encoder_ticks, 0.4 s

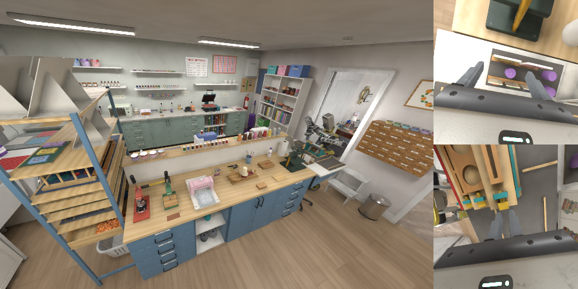R joints 131 5 -112 85 -40 73 136, 390 63 175, -6 16 -99, 94 34 0, 15. L joints 123 57 -114 71 -88 78 -147, 569 452 181, 40 15 -91, 35 -94 0, 90. Torso joints 356. Base. Camera 2055 2062 1199, -8 -87 -49, -100 6 5
3535,2104,770,3013,1591,2876,3596,15,3445,2694,746,2859,1046,2931,375,90,356,0,0,2048

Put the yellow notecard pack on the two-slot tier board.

3535,2096,772,3009,1592,2875,3600,13,3445,2694,746,2859,1047,2931,374,90,356,0,0,2048
